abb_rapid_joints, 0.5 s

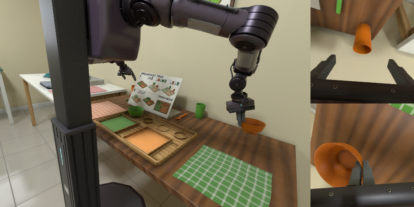R joints 56 68 -78 82 -62 -25 65, 488 -488 117, 16 -24 -96, -53 80 -29, 4. L joints 7 43 7 83 -44 -41 61, 592 503 181, 62 16 -77, -25 97 0, 110. Torso joints 843. Base. Camera -315 -597 415, 73 61 -31, 66 -75 7
T_ROB_R: MoveAbsJ [56.3,68.1,-77.6,81.8,-61.8,-24.7,65.0], vmax, fine, tool0;
T_ROB_R: g_MoveTo 3.5;
T_ROB_L: MoveAbsJ [7.4,43.5,7.2,82.5,-43.8,-40.6,60.6], vmax, fine, tool0;
T_ROB_L: g_MoveTo 110.0;
Set_torso [843.0];
Set_base [0.0,0.0,0.0];

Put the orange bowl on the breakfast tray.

T_ROB_R: MoveAbsJ [55.6,69.3,-80.5,98.9,-66.4,-31.9,82.6], vmax, fine, tool0;
T_ROB_R: g_MoveTo 0.0;
T_ROB_L: MoveAbsJ [7.5,43.5,7.2,82.5,-43.9,-40.6,60.7], vmax, fine, tool0;
Set_base [-0.1,0.0,0.0];
